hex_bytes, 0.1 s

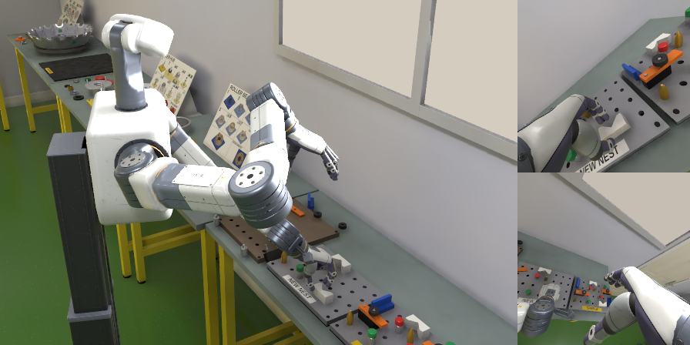R 115 672 1344, 0 100 0, 99 0 16, 96, tips 15 -12 123, 21 106 124, 4 106 125, -13 107 122, -28 104 102. L 167 1078 1449, 5 100 0, -89 4 -45, 34, tips 15 -23 124, 23 -71 126, 6 -71 125, -10 -41 62, -21 -39 58. Base. Camera 1126, 0 44 90, 100 1 0

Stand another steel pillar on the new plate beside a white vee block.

8008008008008008000008008008008008008008008008008008008008008008007088687BB7FE7FF945992800800800800800800800800800800802811800800800800800800
